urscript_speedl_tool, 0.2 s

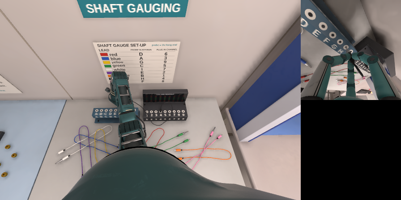R -134 720 452, 31 94 14, 87 -34 36, 7, tips 0 -10 151, 10 6 152, -12 7 151. Base. Camera 1728, 0 83 56, 100 0 0

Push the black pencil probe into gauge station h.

speedl(in_tool([0.000, 0.000, 0.000, 0.00, 0.00, 0.00]), a=5)
rq_move(203)
set_thumb([0.000, 0.039, -0.034])
set_index([-0.039, -0.025, -0.049])
set_middle([0.039, -0.022, -0.054])
set_base([0.000, 0.000, 0.00])
